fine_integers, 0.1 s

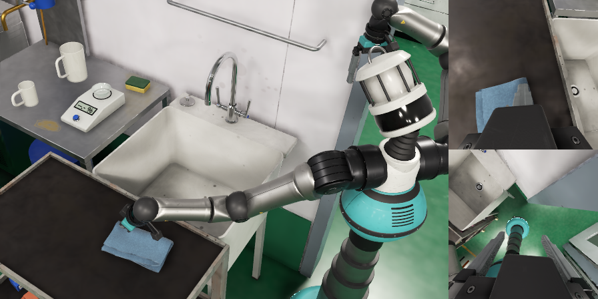R 334 -61 1287, 0 0 -100, 0 -100 0, 80. L 227 715 904, 49 30 -82, 69 -71 15, 0. Camera -708 677 2072, 70 -21 -68, -24 -97 4
33386,-6091,128695,-31405,15,-20,8000,22669,71524,90401,-26736,-11647,-9137,0

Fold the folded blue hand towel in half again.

33384,-6077,128699,-31410,17,-21,8000,21516,72637,90401,-26727,-11651,-9115,1
